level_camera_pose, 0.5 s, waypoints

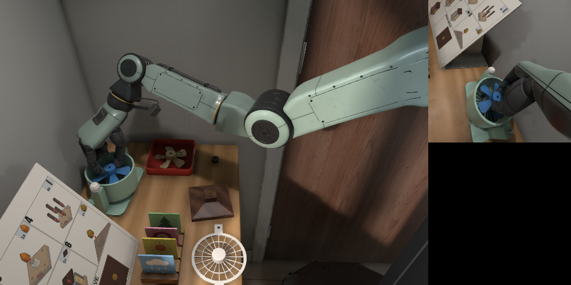R -277 582 584, -3 100 -3, -79 -4 -61, 12, tips 19 33 149, 21 76 150, 8 53 81, -13 50 71. Base. Camera 1426, 0 65 76, 100 0 0
R431645396497600497421496439012t500500500i500500500m500500500r500500500 B500500500

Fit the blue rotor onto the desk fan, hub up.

R431646396497600497417496445000t501505499i501494499
